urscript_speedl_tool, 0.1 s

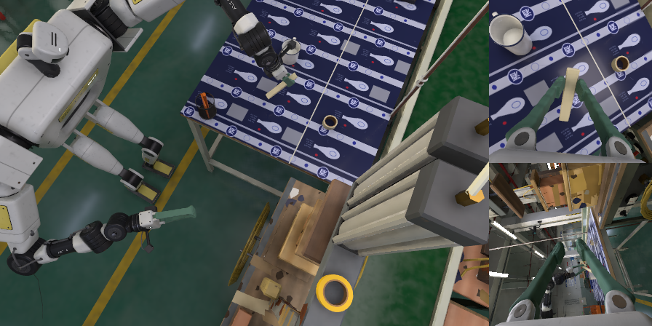R -196 1038 182, 98 0 19, 0 100 0, 26. L 165 1079 736, 45 88 17, 43 -5 -90, 24. Camera 1223, -1 95 33, 100 1 0

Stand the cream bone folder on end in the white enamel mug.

speedl(in_tool([0.000, 0.000, 0.000, 0.00, 0.00, 0.00]), a=5) # right
rq_move(202) # right
speedl(in_tool([0.095, -0.097, -0.026, -0.05, 0.59, 0.10]), a=5) # left
rq_move(254) # left
